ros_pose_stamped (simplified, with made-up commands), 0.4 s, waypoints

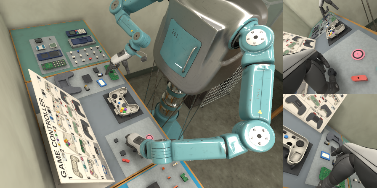R 329 -161 68, 0 1 -100, 95 -31 0, 72, tips 15 -12 123, 15 105 124, 6 44 74. L 445 231 13, 0 0 -100, -24 97 0, 16, tips 17 -25 106, 17 -69 108, 6 -43 74. Base. Camera 687 462 756, -44 -49 -76, -84 52 15
right_pose: {position: {x: 0.3293, y: -0.1610, z: 0.0684}, orientation: {x: -0.810, y: -0.587, z: -0.003, w: 0.002}}
right_gripper: {position: 0.0720}
right_thumb: {thumb_x: 0.0152, thumb_y: -0.0123, thumb_z: 0.1230}
right_index: {index_x: 0.0151, index_y: 0.1055, index_z: 0.1237}
right_middle: {middle_x: 0.0061, middle_y: 0.0439, middle_z: 0.0745}
left_pose: {position: {x: 0.4446, y: 0.2310, z: 0.0131}, orientation: {x: 0.120, y: -0.993, z: 0.001, w: 0.000}}
left_gripper: {position: 0.0155}
left_thumb: {thumb_x: 0.0168, thumb_y: -0.0254, thumb_z: 0.1063}
left_index: {index_x: 0.0170, index_y: -0.0685, index_z: 0.1078}
left_middle: {middle_x: 0.0063, middle_y: -0.0432, middle_z: 0.0743}
base: {forward: 0.0000, left: 0.0000, turn_left: 0.000}

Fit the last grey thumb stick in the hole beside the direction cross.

right_pose: {position: {x: 0.3294, y: -0.1611, z: 0.0686}, orientation: {x: -0.810, y: -0.587, z: -0.003, w: 0.002}}
right_thumb: {thumb_x: 0.0150, thumb_y: -0.0119, thumb_z: 0.1231}
right_index: {index_x: 0.0150, index_y: 0.1057, index_z: 0.1242}
right_middle: {middle_x: 0.0061, middle_y: 0.0439, middle_z: 0.0744}
left_pose: {position: {x: 0.4446, y: 0.2311, z: 0.0132}, orientation: {x: 0.120, y: -0.993, z: 0.001, w: 0.001}}
left_gripper: {position: 0.0077}
left_thumb: {thumb_x: 0.0178, thumb_y: -0.0294, thumb_z: 0.1063}
left_index: {index_x: 0.0183, index_y: -0.0611, index_z: 0.1079}
left_middle: {middle_x: 0.0063, middle_y: -0.0433, middle_z: 0.0744}
base: {forward: -0.0002, left: 0.0002, turn_left: 0.000}
